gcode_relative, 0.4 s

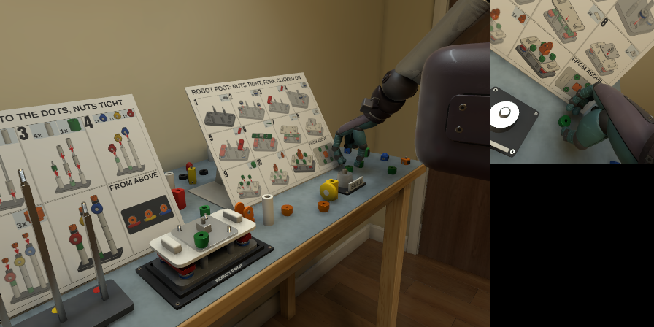R 503 -392 34, 0 0 -100, 100 0 0, 29, tips 14 25 124, 24 68 125, 6 68 125, -10 40 66, -21 39 59. Base. Camera 54 396 329, 71 -63 -31, -68 -73 -6

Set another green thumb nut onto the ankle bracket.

G91 G1 X-0.6 Y0.0 Z-11.2 A0.0 B0.0 C0.0 S28.4
